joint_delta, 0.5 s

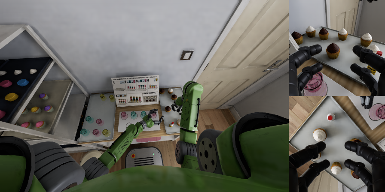R joints 17 -36 69 84 111 158 48, 380 -287 222, 0 0 -100, 68 73 0, 31, tips 18 -26 146, 18 21 145, -18 21 145, -18 -21 145. L joints -37 -46 70 36 128 -29 -32, 392 -151 131, 50 -83 -25, -86 -52 0, 51, tips 19 34 146, 18 -33 146, -18 -34 146, -18 34 146. Torso joints 822. Base. Camera 101 -7 876, 55 -5 -84, -9 -100 0

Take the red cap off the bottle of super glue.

R507492407609478525687509t500498501i500507501m500507501r500493501 L516638441349426276585501t500500500i500501500m500500500r500500500 T499 B500500500
